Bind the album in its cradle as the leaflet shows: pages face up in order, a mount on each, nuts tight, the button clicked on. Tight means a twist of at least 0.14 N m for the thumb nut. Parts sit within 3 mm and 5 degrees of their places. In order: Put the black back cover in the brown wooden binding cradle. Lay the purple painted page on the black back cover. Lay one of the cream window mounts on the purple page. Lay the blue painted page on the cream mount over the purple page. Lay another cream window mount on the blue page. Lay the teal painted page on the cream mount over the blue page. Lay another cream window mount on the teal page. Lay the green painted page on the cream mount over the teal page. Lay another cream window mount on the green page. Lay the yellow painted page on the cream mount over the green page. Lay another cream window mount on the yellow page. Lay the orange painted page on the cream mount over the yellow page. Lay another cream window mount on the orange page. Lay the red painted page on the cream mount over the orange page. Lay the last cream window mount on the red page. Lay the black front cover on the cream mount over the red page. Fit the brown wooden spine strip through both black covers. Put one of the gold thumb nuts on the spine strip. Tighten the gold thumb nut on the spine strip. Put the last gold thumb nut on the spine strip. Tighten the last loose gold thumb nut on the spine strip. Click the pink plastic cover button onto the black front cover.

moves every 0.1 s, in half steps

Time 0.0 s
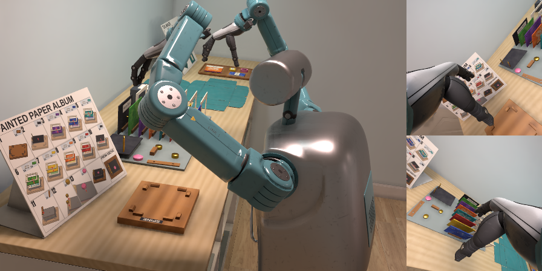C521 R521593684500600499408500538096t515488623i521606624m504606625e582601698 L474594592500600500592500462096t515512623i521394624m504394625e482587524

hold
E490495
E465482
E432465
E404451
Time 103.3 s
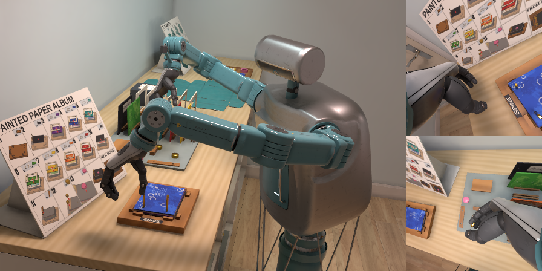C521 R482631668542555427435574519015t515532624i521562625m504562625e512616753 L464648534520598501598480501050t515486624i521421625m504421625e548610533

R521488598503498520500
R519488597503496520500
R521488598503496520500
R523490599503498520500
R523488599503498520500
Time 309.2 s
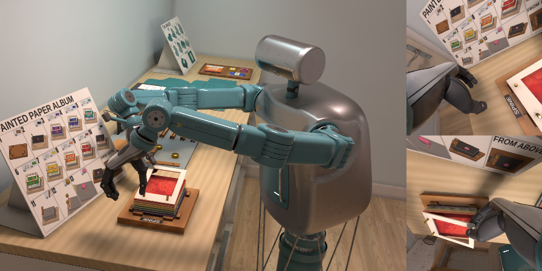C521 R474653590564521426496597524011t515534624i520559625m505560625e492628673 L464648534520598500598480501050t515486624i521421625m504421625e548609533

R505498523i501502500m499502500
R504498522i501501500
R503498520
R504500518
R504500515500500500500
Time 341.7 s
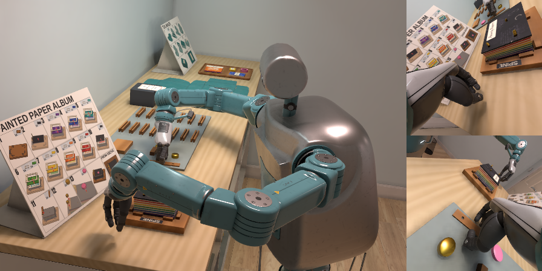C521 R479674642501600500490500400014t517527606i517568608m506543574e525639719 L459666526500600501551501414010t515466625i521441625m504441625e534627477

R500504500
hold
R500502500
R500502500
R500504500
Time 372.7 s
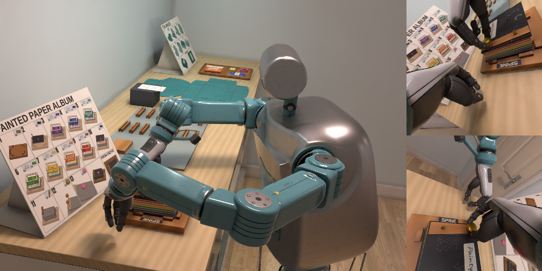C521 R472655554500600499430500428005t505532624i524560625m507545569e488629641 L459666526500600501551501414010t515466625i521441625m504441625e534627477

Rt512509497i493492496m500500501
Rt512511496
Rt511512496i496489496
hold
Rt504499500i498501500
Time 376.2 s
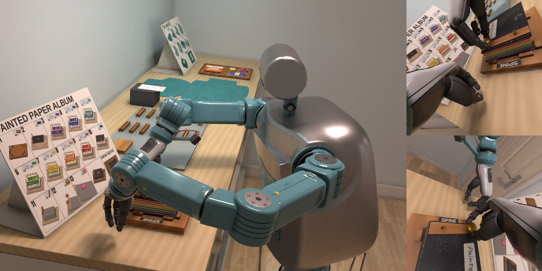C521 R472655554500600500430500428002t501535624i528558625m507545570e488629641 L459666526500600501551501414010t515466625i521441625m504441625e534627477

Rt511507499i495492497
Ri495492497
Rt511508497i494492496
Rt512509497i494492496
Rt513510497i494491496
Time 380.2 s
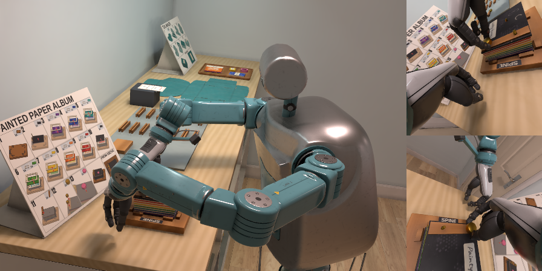C521 R472655554500600500430500428002t502534624i528558625m507545570e488629641 L459666526500600501551501414010t515466625i521441625m504441625e534627477

Rt511507498i494492496
Rt512508497i494492496
Rt512509497i494491496
Rt512510497i494491496
Rt512511496i495490496
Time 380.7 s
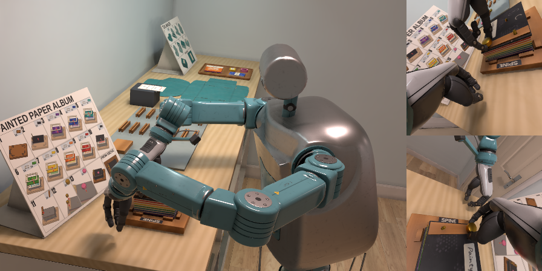C521 R472655554500600499430500428009t509530624i519562625m507545570e488629641 L459666526500600501551501414010t515466625i521441625m504441625e534627477

Rt511513496
Ri499488496
Rt503499500i498502500
Rt502496500i498504500
Rt500496500i500504500
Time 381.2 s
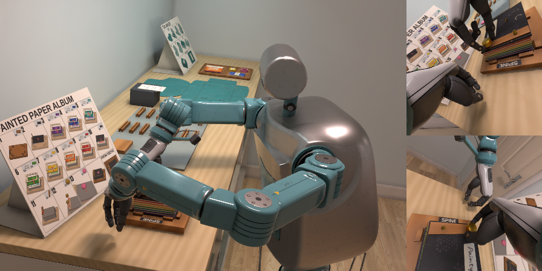C521 R472655554500600500430500428013t516527624i515565625m507545570e488629641 L459666526500600501551501414010t515466625i521441625m504441625e534627477

Rt494498500i506501500
Rt487503500i512497500
Rt484507500i514494500
Rt489509499i510492499
Rt498509499i503492499
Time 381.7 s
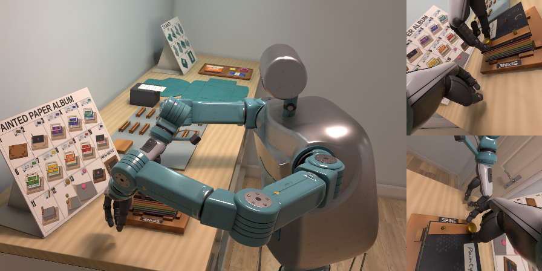C521 R472655554500600500430500428006t500532624i530561625m507545570e488629641 L459666526500600501551501414010t515466625i521441625m504441625e534627477

Rt506511499i496489498
Rt509512499i493488497
Rt510508499i494492497
Rt510508499
Rt511508498i494492496
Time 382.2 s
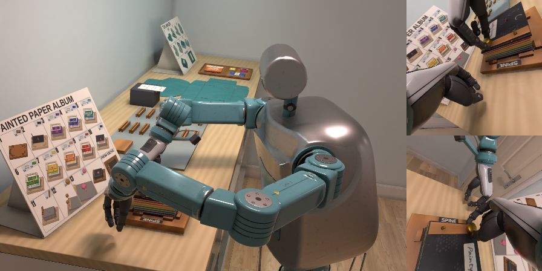C521 R472655554500600500430500428003t503534624i527558625m507545570e488629641 L459666526500600501551501414010t515466625i521441625m504441625e534627477

Rt511508498i494492496
Rt512509497i494492496
Rt512510497i494491496
Rt513511496i495490496
Ri496489496
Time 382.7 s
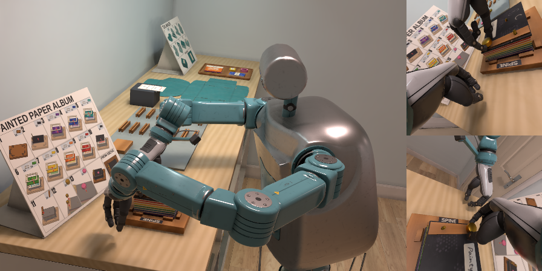C521 R472655554500600500430500428010t511529624i518563625m507545570e488629641 L459666526500600501551501414010t515466625i521441625m504441625e534627477

Rt510513496
Rt504500500i497501500
Rt503497500i498504500
Rt501496500i499504500
Rt496498500i503502500
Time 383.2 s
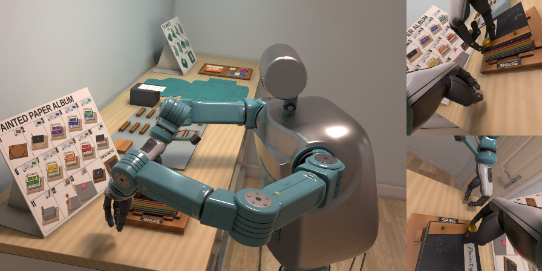C521 R472655554500600500430500428015t516526624i515567625m507545570e488629641 L459666526500600501551501414010t515466625i521441625m504441625e534627477

Rt490501500i510499500
Rt485505500i514495500
Rt486508500i513493500
Rt494509499i506492499
Rt503511499i498490498
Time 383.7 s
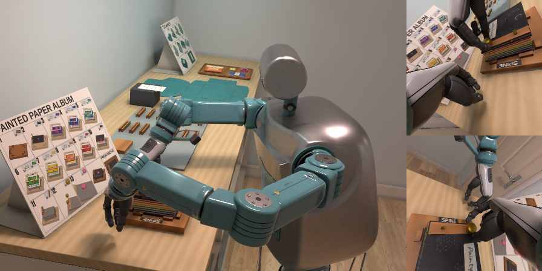C521 R472655554500600500430500428006t499532624i531561625m507545570e488629641 L459666526500600501551501414010t515466625i521441625m504441625e534627477

Rt509512499i493488497
Rt511508499
Ri495492497
R500502500t511508499i495492497
Rt511508498i495492496
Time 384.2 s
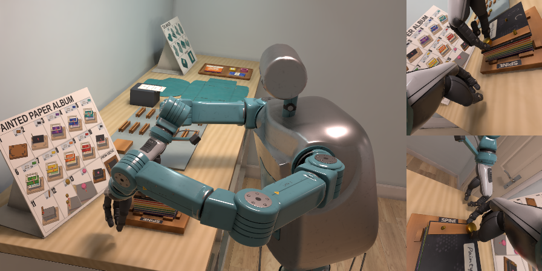C521 R472655554500600499430500428004t503533624i526559625m507545570e488629641 L459666526500600501551501414010t515466625i521441625m504441625e534627477

Rt512509497i494492496
Rt513509497i494491496
Rt513510497i494491496
Ri495490496
Rt510513496
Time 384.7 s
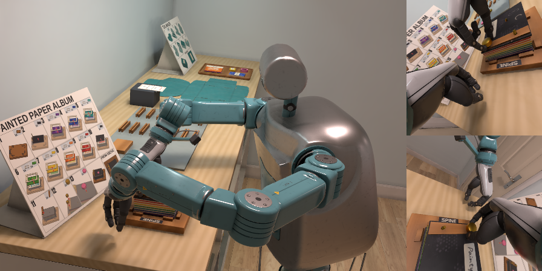C521 R472655554500600500430500428010t512529625i517563625m507545570e488629641 L459666526500600501551501414010t515466625i521441625m504441625e534627477

Rt505501500i497500500
Rt504498499i499502500
Rt502496500i499504500
Rt499497499i501503499
Rt492499500i507501500
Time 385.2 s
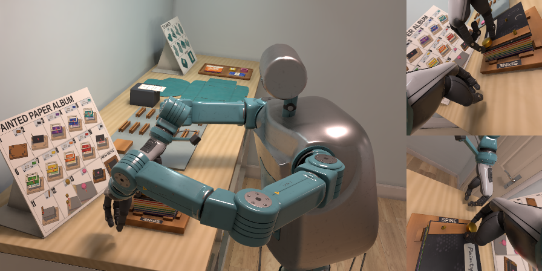C521 R472655554500600500430500428016t515526624i516567625m507545570e488629641 L459666526500600501551501414010t515466625i521441625m504441625e534627477

Rt486504500i512496500
Rt485507500i514493500
Rt491508500i509492500
Rt499510500i501491499
Rt507512499i495489497
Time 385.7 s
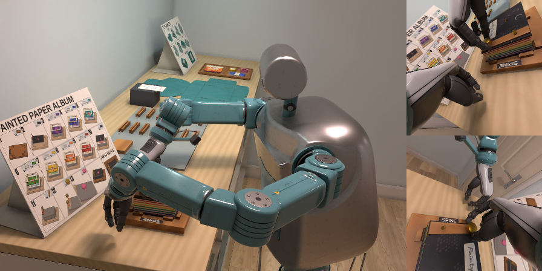C521 R472655554500600500430500428003t500534624i530558625m507545570e488629641 L459666526500600501551501414010t515466625i521441625m504441625e534627477

Rt509512498i493488496
Rt511508499i495492497
Ri495492497
Rt511507499i494492497
Rt512508497i494492496
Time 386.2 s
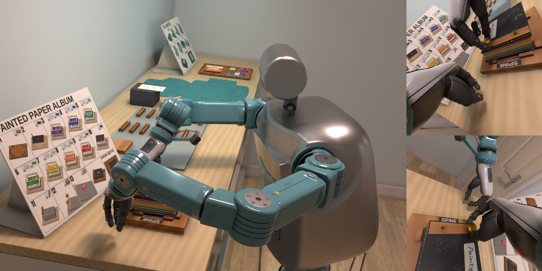C521 R472655554500600499430500428005t504533625i525560625m507545570e488629641 L459666526500600501551501414010t515466625i521441625m504441625e534627477

Rt512509497i494492496
Rt512510496i494491496
Rt512511496i495490496
Ri496489496
Rt509513496
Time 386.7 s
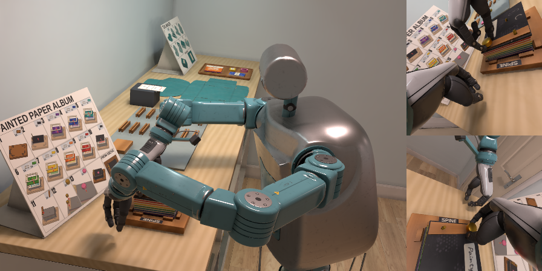C521 R472655554500600500430500428010t513529624i517563625m507545570e488629641 L459666526500600501551501414010t515466625i521441625m504441625e534627477

Rt504500500i498501500
Rt502497500i498504500
Rt500496500i499504500
Rt495498500i505502500
Rt488501500i511498500
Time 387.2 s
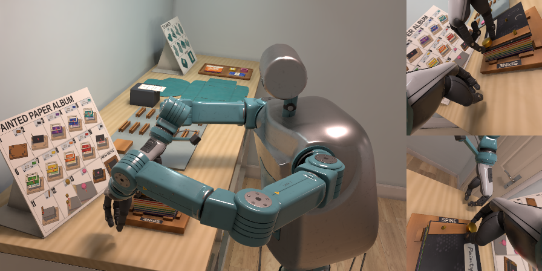C521 R472655554500600500430500428016t513525624i518567625m507545570e488629641 L459666526500600501551501414010t515466625i521441625m504441625e534627477

Rt484506500i514494500
Rt488508499i511492499
Rt496509499i504492499
Rt505511499i497490498
Rt509512499i493488497
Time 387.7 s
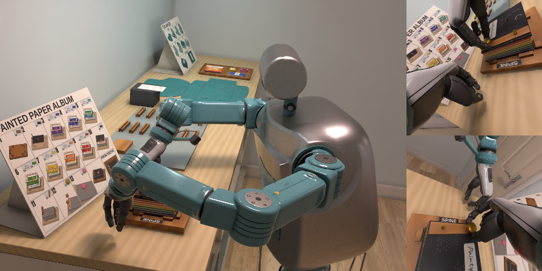C521 R472655554500600500430500428002t501534624i529558625m507545570e488629641 L459666526500600501551501414010t515466625i521441625m504441625e534627477

Rt511508500i495491498
Ri495492497
Rt510508499
hold
Rt510508498
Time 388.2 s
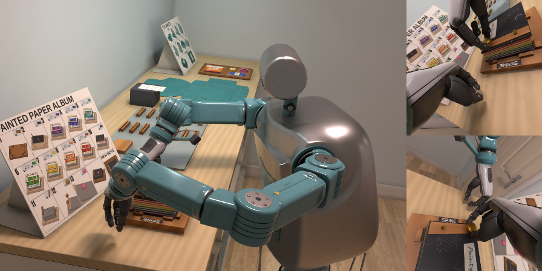C521 R472655554500600499430500428004t503533625i526559625m507545570e488629641 L459666526500600501551501414010t515466625i521441625m504441625e534627477

Ri496492496
Ri495492496
hold
Rt509510498
Rt501500500i500499500
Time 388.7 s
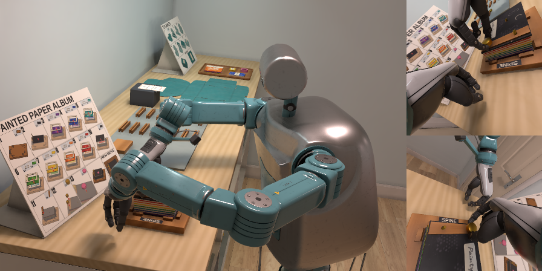C521 R472655554500600500430500428007t506531624i523561625m507545570e488629641 L459666526500600501551501414010t515466625i521441625m504441625e534627477

Rt499498500i502502500
Rt498497500i503503500
Rt498499499i503502499
Rt497501500i504499500
Rt495503500i504497500
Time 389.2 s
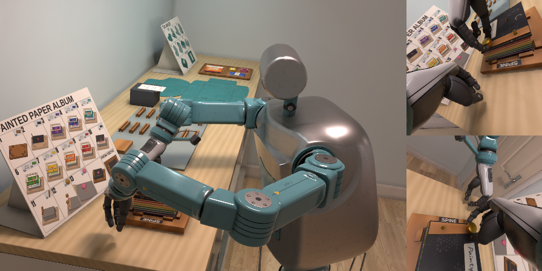C521 R472655554500600500430500428010t502529624i528563625m507545570e488629641 L459666526500600501551501414010t515466625i521441625m504441625e534627477

Rt495504500i504496500
Rt498505500i501495500
Rt504508499i497493498
Rt509511499i494489497
Rt510511499i493489497
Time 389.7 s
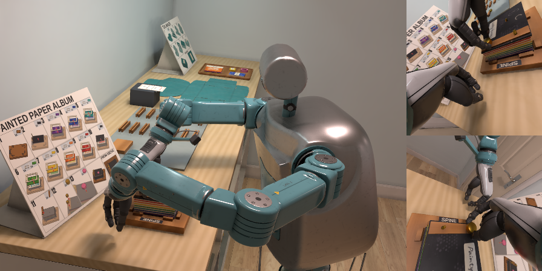C521 R472655554500600500430500428000t501535624i528557624m507545570e488629641 L459666526500600501551501414010t515466625i521441625m504441625e534627477

Rt511507500i495492498
hold
Ri497492497
Rt509508499i497492497
hold
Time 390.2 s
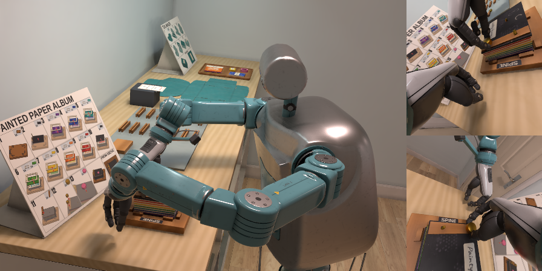C521 R472655554500600499430500428003t503534625i527558625m507545570e488629641 L459666526500600501551501414010t515466625i521441625m504441625e534627477

hold
Ri496492497
hold
hold
Rt503508498i498493497
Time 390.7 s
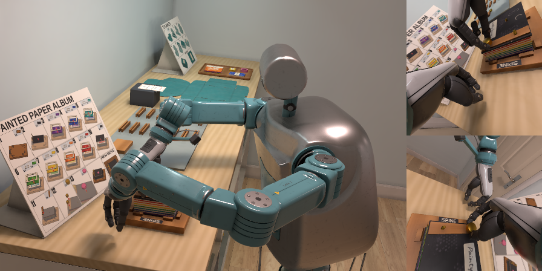C521 R472655554500600499430500428004t504533625i526559625m507545570e488629641 L459666526500600501551501414010t515466625i521441625m504441625e534627477

Rt498503499i502499499
Rt495499499i504502499
Rt497497500i502504500
Rt503494500i497506500
Rt510493500i491507500
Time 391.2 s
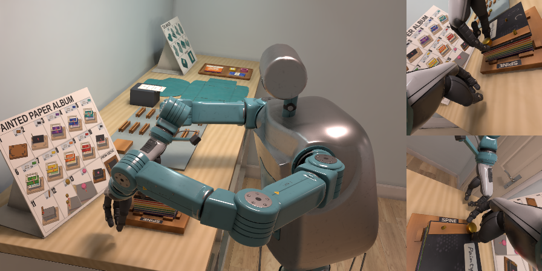C521 R472655554500600500430500428009t502530624i527563625m507545570e488629641 L459666526500600501551501414010t515466625i521441625m504441625e534627477

Rt514494500i488506500
Rt499501500i501500500
Rt502500501i498501501m500499502
Rt504499500i496501501m500499504
hold
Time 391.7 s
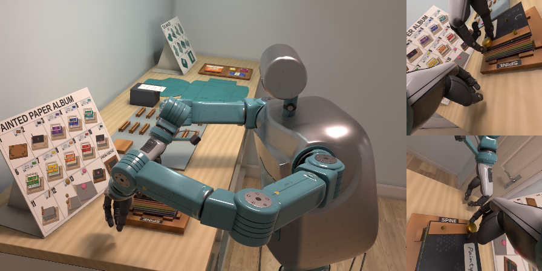C521 R472655554500600500430500428014t512527625i518568626m507544573e488629641 L459666526500600501551501414010t515466625i521441625m504441625e534627477

Rt505509500i495499500
Rt502507500i498495500
Ri499494500
Rt501500499i500494500
Rt501507498i501495498
R500502500t501512497i501492497m500500498
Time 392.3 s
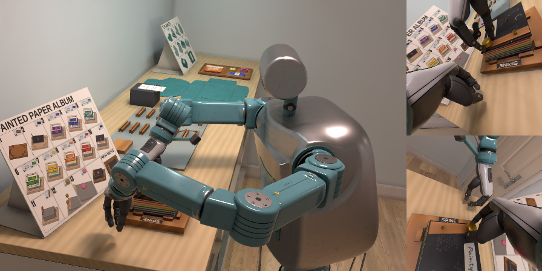C521 R472655554500600500430500428010t515529625i515564626m507544574e488629641 L459666526500600501551501414010t515466625i521441625m504441625e534627477

Rt502518495i502489496m500500497
Ri502488497
Rt502515496m500500497
Rm500500497
Rm500500497
hold
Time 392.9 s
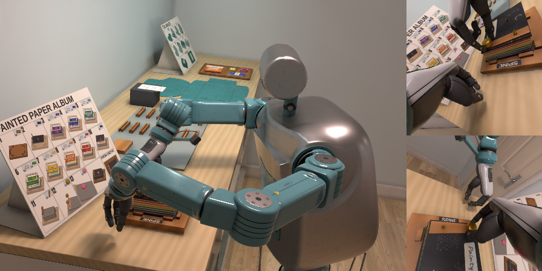C521 R472655554500600500430500428009t515531625i516565626m507544569e488629641 L459666526500600501551501414010t515466625i521441625m504441625e534627477

Ri501488496m500500497
hold
hold
Rm500500497
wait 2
Rm500501498
hold
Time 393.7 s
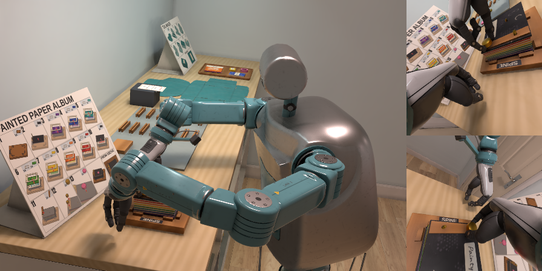C521 R472655554500600500430500428009t515531625i515564625m507544563e488629641 L459666526500600501551501414010t515466625i521441625m504441625e534627477

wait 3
Rt501506498i501494498m500500501
Rt500496500i500504500m500500502
Rt498495500i501505500m500500503
Rt493497500i506503500m500500503
Rt488502500i512498500
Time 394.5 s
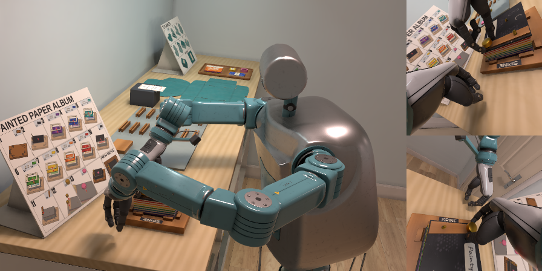C521 R472655554500600500430500428015t512527625i517569625m507545565e488629641 L459666526500600501551501414010t515466625i521441625m504441625e534627477

Rt486506500i514494500m500500502
Rt490508500i509492500
Rt499510500i502491499m500500502
Rt507513499i496488497
Rt511514499i494487497
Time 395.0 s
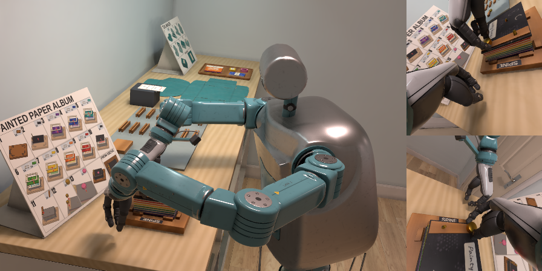C521 R472655554500600500430500428001t501536625i529558625m507545568e488629641 L459666526500600501551501414010t515466625i521441625m504441625e534627477

Rt512509500i495492498
Rt511508499i494492497
Rt511509498m500500501
Rt511510497i494491496
Rt511510497i494491496
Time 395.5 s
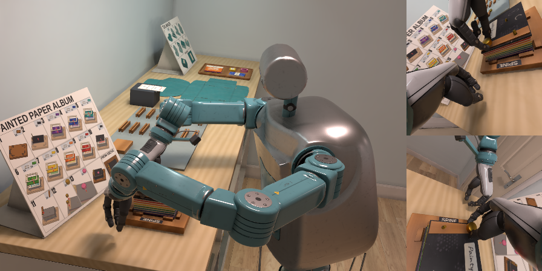C521 R472655554500600499430500428005t506533625i524561626m507545569e488629641 L459666526500600501551501414010t515466625i521441625m504441625e534627477

Rt511511496i494491496
Rt511512496i495490496
Rt510513496
Rt509514496i498488496
Rt503499500i498502500
